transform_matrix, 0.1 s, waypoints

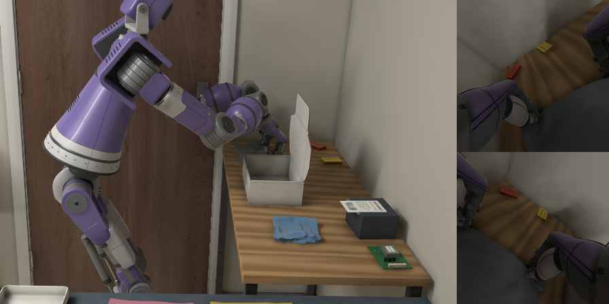R 562 53 30, -16 3 -99, 97 -18 -16, 0, tips 16 38 126, 21 51 126, 5 49 126, -12 47 122. L 595 223 28, -16 2 -99, -98 11 16, 0, tips 14 -46 123, 21 -50 125, 4 -48 124, -13 -47 122. Base. Camera -145 -1826 748, 26 91 -33, 96 -26 6
right matrix: 0.179 0.972 -0.155 0.562 0.984 -0.176 0.027 0.053 -0.001 -0.157 -0.988 0.030; gripper: 0.000; thumb: 0.016 0.038 0.126; index: 0.021 0.051 0.126; middle: 0.005 0.049 0.126; ring: -0.012 0.047 0.122
left matrix: -0.115 -0.980 -0.159 0.595 -0.993 0.114 0.020 0.223 -0.001 0.161 -0.987 0.028; gripper: 0.000; thumb: 0.014 -0.046 0.123; index: 0.021 -0.050 0.125; middle: 0.004 -0.048 0.124; ring: -0.013 -0.047 0.122
base: 0.000 0.000 0.000

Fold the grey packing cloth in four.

right matrix: 0.179 0.975 -0.136 0.564 0.984 -0.177 0.026 0.053 0.002 -0.138 -0.990 0.030; thumb: 0.017 0.058 0.119; index: 0.020 0.040 0.122; middle: 0.005 0.045 0.123; ring: -0.012 0.049 0.122
left matrix: -0.115 -0.983 -0.143 0.595 -0.993 0.113 0.017 0.223 -0.001 0.144 -0.990 0.028; thumb: 0.017 -0.058 0.118; index: 0.020 -0.042 0.122; middle: 0.004 -0.047 0.123; ring: -0.013 -0.048 0.122
